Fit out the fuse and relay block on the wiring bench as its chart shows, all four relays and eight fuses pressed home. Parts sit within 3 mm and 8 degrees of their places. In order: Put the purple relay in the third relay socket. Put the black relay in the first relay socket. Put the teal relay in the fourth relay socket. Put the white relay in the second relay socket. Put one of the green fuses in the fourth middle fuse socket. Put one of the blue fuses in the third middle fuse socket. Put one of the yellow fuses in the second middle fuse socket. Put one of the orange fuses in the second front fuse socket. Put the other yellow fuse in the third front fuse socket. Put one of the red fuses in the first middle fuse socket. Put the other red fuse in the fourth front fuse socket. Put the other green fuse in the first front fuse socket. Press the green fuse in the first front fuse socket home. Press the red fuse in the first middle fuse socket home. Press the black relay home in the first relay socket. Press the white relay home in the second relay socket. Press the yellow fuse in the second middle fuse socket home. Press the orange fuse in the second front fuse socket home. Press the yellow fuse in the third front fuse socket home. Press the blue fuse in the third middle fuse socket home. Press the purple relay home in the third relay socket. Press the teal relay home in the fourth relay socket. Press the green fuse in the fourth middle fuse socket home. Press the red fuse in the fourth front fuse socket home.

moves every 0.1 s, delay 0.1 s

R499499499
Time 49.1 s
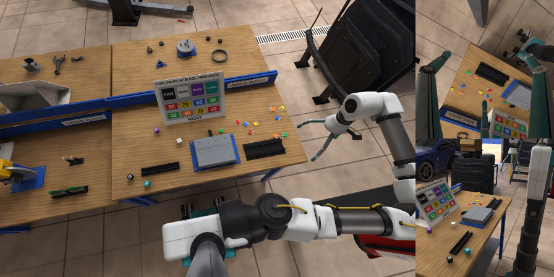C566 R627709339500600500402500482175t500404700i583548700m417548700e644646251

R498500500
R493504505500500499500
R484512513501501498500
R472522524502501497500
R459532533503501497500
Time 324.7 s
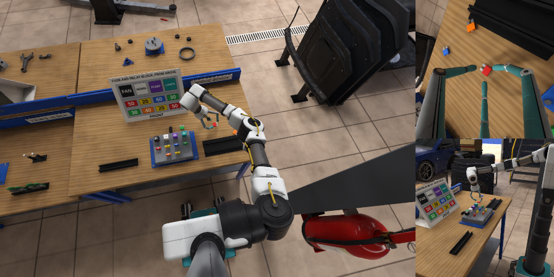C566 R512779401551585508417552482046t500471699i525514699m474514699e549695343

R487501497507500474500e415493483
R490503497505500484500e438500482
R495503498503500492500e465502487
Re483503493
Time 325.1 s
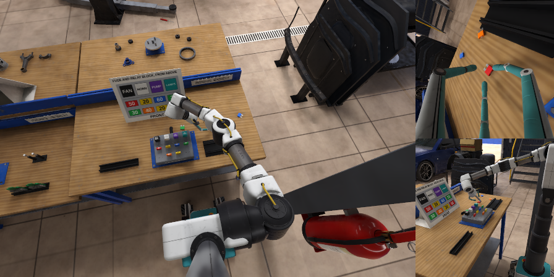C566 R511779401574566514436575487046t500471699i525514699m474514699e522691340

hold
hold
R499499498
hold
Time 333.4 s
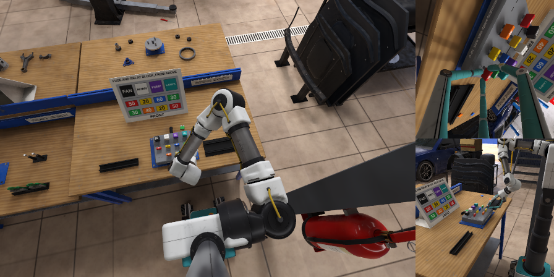C566 R473770348484574565488433573019t500489696i518504698m481505698e521648346

R500505498
R499506498
R499506499
R499504499
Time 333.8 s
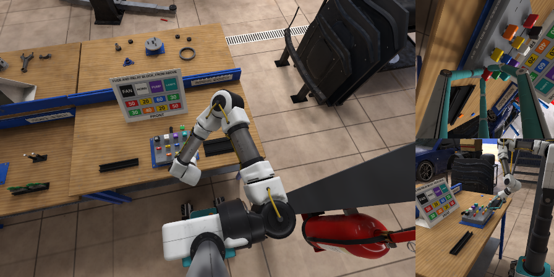C566 R474772348484574565487433573020t500489696i518504698m481505698e521650346

hold
hold
hold
hold
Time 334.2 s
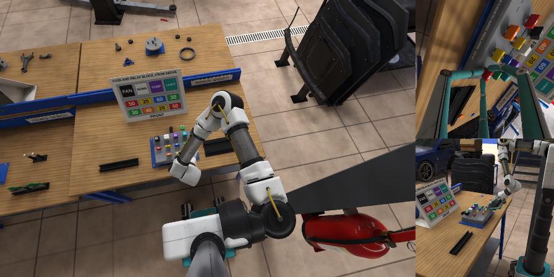C566 R474773348484574565487433573020t500489696i518504698m481505698e520651346

hold
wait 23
R499502499
R499503498t500499500
R500504497t500495501i491501498m509501498
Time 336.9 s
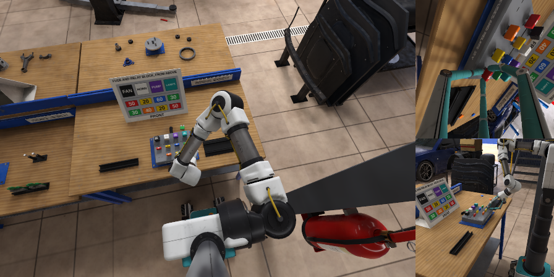C566 R474773348484574565487433573020t500489696i518504698m481505698e520651346

R500504497t500487503i500506501m500505501
R500502497t500484503i507509501m494508501
R500500497t500482504i508508501m493507501
R500496497t500479504m494506501
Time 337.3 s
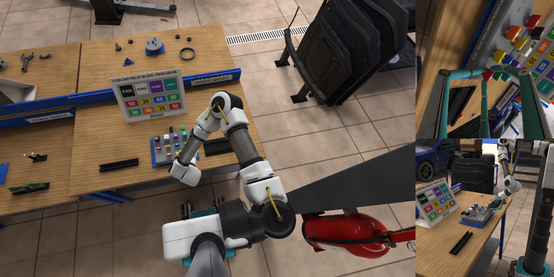C566 R474774348484574565487433573031t500486696i522513699m477512699e520651346

R499493497t500477505i502501501m498502501
R499489497t500476504
R499486498t500478504
R499481499t500481503
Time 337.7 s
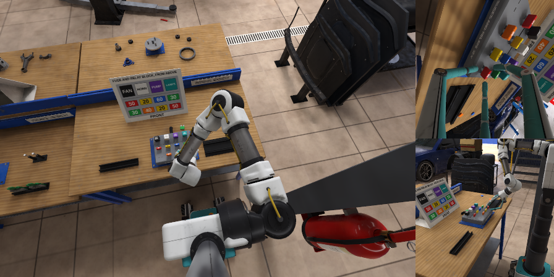C566 R474771348484574565487433573046t500472699i526515700m474516700e520649346

R499478500499501500500m501499500
R498474504497505504500t500494501
R497472509495511508500t500510499
R496475516491519514500t500513498
